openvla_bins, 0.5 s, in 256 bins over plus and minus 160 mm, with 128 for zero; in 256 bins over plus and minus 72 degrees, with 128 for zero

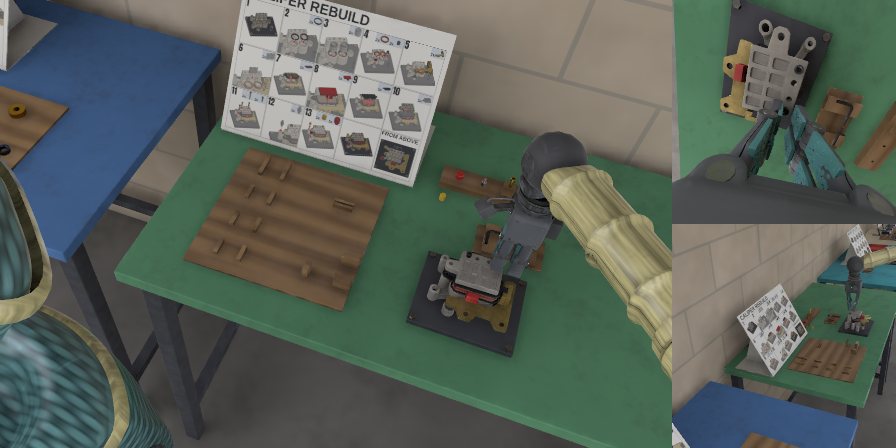R 287 59 1085, -7 62 78, 33 -72 61, 14. Base. Camera 971, 7 -62 -78

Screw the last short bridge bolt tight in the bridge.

136 137 122 128 128 128 30 128 128 128
